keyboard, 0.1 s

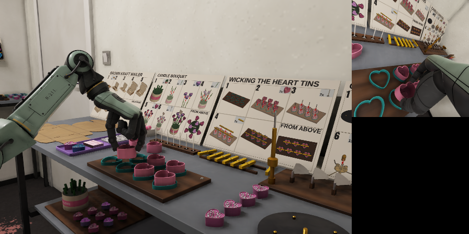R -142 245 850, 1 100 0, 99 -1 -10, 30, tips 20 22 149, 19 88 150, 8 54 76, -13 52 67. Base. Camera 329, 0 19 98, 100 0 0

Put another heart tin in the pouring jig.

> f4 s2 x15
